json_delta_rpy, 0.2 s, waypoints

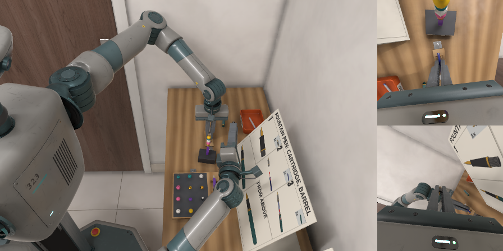R 542 390 226, -3 100 0, 28 1 -96, 9. L 449 513 25, 0 0 -100, -98 -22 0, 6. Base. Camera 513 -307 978, -13 66 -74, 98 20 1

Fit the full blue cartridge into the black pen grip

{"right": {"rotation": {"roll": 0.1, "pitch": 0.0, "yaw": 0.0}, "grip": 0.00}, "left": {"position": {"x": -1.1, "y": 0.6, "z": 13.4}, "rotation": {"roll": 0.1, "pitch": -0.4, "yaw": -2.0}, "grip": 0.00}, "base": {"forward": -0.1, "left": 0.0, "turn_left": 0.0}}
